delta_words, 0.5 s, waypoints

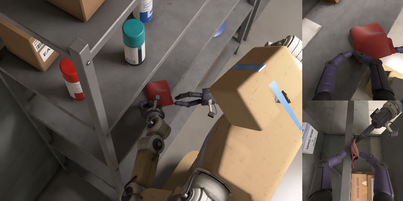R 113 1626 719, -99 2 -10, -2 -100 0, 33, tips 0 -25 146, 0 25 146. L -12 1609 699, -17 68 72, 98 21 3, 3, tips 0 10 146, 0 -9 147. Camera 2578, 0 91 40, 100 0 0

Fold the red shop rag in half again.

R left 35 up 1 near 5 tipaway 0 close 16t500510499i500488498 L down 3 near 1 tipaway 0 open 6t500506501i500500500
